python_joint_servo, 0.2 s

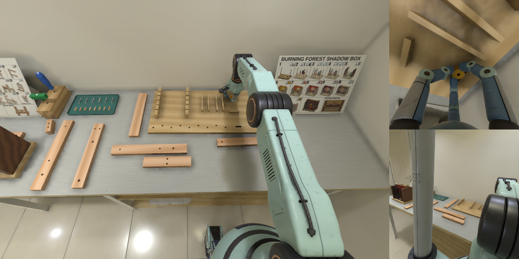R joints -3 76 28 -1 64 0, 723 34 36, 10 0 -99, 99 5 10, 17, tips 0 -8 145, 18 9 146, -19 10 146. Torso joints 302. Base. Camera 40 213 742, 54 3 -84, 5 -100 0
arm.servo_j([-0.047, 1.322, 0.491, -0.011, 1.124, 0.002])
arm.gripper.move(0.017)
arm.move_thumb(0.000, -0.008, 0.145)
arm.move_index(0.018, 0.009, 0.146)
arm.move_middle(-0.019, 0.010, 0.146)
torso.move(0.302)
base.move(0.000, 0.000, 0.000)

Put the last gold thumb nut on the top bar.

arm.servo_j([-0.047, 1.319, 0.495, -0.011, 1.123, 0.002])
arm.gripper.move(0.002)
arm.move_thumb(0.000, -0.004, 0.143)
arm.move_index(0.009, 0.006, 0.143)
arm.move_middle(-0.010, 0.007, 0.143)
